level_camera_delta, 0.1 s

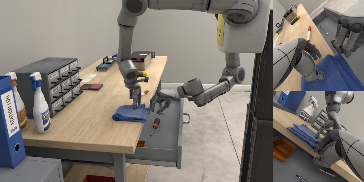R 89 528 1258, -50 86 3, -86 -50 7, 14, tips 16 36 134, 26 66 135, 7 66 136, -11 44 71. L -14 505 1281, -1 100 -7, -16 -7 -98, 50, tips 13 -18 134, 26 -83 136, 7 -84 136, -11 -44 71. Camera 688, -1 32 95, 100 3 0

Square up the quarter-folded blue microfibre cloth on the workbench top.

R500500500500500500499t500500500i500499500m501500500r500500500 L499500499500500500499t500500500r500500500
